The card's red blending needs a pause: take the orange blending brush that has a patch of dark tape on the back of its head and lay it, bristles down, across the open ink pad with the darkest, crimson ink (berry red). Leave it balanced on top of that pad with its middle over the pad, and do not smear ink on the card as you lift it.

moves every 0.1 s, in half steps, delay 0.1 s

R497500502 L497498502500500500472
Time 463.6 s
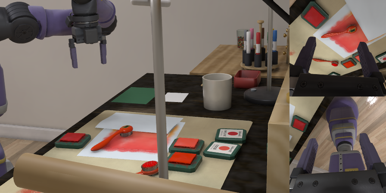C517 R411542498500600500409500458068e360519502 L462567562500600500591500542068e467545612

L502504499500506500500
L511510492500516500500
L522522486500528500500
R496498501 L532532479499540498500
L535540477499548498500
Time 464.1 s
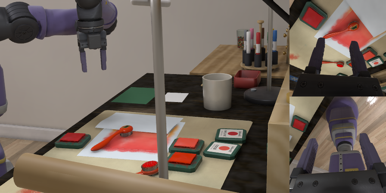C517 R411542498500600500409500458068e360519502 L467572559500600500597500523040e467544611

L536544478502550499500
L533548481500552497500
L530550480499552498500
L527552483499550498500
L524554485499550498500
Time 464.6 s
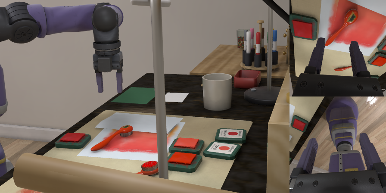C517 R411542498500600500409500458068e360519502 L476586553500600501597500474040e468540608

L516554488499550498500
L513554490499546498500
L509544496499538498500
L504530499499526498500
L500516500499514498500
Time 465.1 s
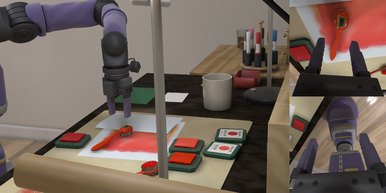C517 R411542498500600500409500458068e360519502 L480600550501600501580500440040e470537603

hold
hold
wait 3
L495494504
L494494505
hold
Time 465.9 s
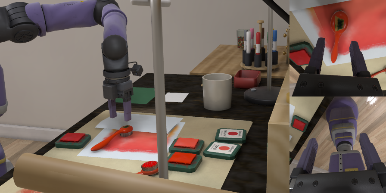C517 R411542498500600500409500458068e360519502 L480600550501600501579500438040e470537603

hold
hold
L492504493500500500488
L485512484
L482522479
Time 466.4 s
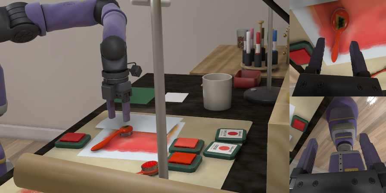C517 R411542498500600500409500458068e360519502 L479602548501600501579500438028e470535600

L483532480
L487532490500500503500
L493528498
L496520501
L496510501
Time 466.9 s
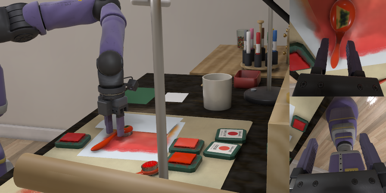C517 R411542498500600500409500458068e360519502 L477610545500600501579501438028e471533592

L497504502
hold
hold
L498496501499500498472
hold
hold
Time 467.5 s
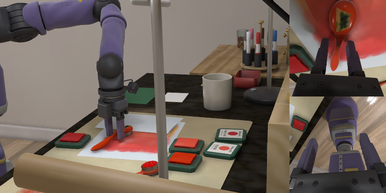C517 R411542498500600500409500458068e360519502 L477611545500600501579500438024e471533592

hold
hold
hold
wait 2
L497484502
L494468502502502499500
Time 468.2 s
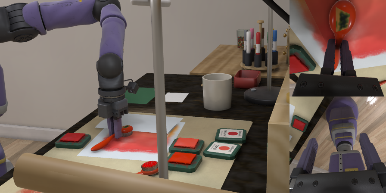C517 R411542498500600500409500458068e360519502 L477610545500600500579500438009e471533593

L482454503502508499500
L466444505502514499500
L444448509503524498500
L426458510503532498500
L420472510504534499500
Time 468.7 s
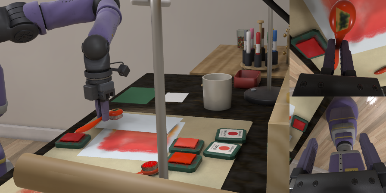C517 R411542498500600500409500458068e360519502 L466597546503600502566499425009e470531598

R497500502 L422488508504532499500
L439498508504524499500
L459502505503516500500
L478500504
L491498504500502500500
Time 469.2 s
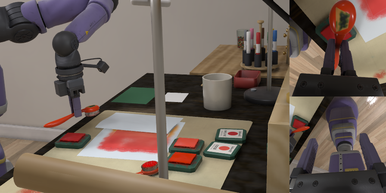C517 R411543498500600500409500458068e360519502 L452596547505600504550501414009e470527593

hold
hold
L493510498
L488520494
L485528494498500501500
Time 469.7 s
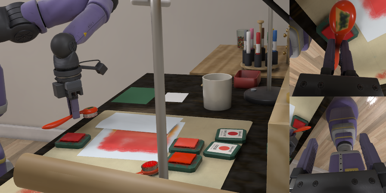C517 R411542498500600500409500458068e360519502 L451598546505600504550501414009e470526590

L486534495
L492532499
L494526499499498498500
L497516500
L498508501
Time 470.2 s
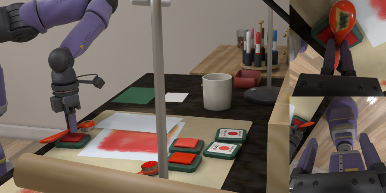C517 R411542498500600500409500458068e360519502 L449607545505600503551500414009e470528584

hold
L497500502
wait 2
L497500502500500500515
L497500502500500500511
hold
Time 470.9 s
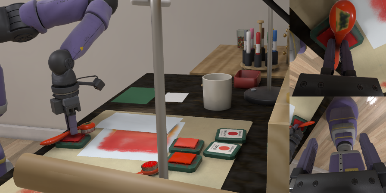C517 R411543498500600500409500458068e360519502 L449607545505600503551500414015e470528583

hold
L498490501
L498478501
L500456503500500500540
L504432505500500500540
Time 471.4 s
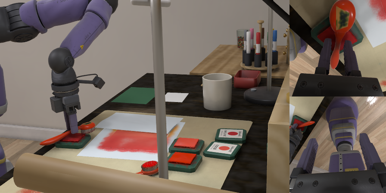C517 R411543498500600500409500458068e360519502 L449604545505600503551500414020e470526586

L512418509500500500540
L522414516500500500540
L524426519500500500528
L519450516
L513472510
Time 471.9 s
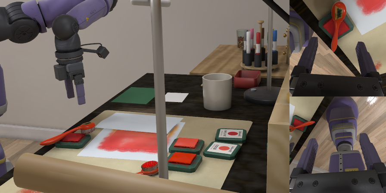C517 R411542498500600500409500458068e360519502 L454583548504600502551499414068e469527601

hold
L500496503
hold
hold
hold
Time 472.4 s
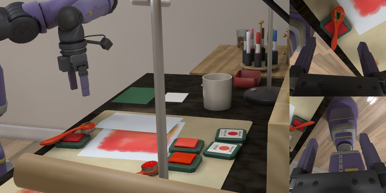C517 R411543498500600500409500458068e360519502 L456581549505600503551500414068e469528601

hold
hold
hold
hold
hold
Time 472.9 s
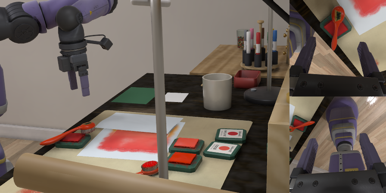C517 R411542498500600500409500458068e360519502 L456581549505600503551500414068e469528601

done
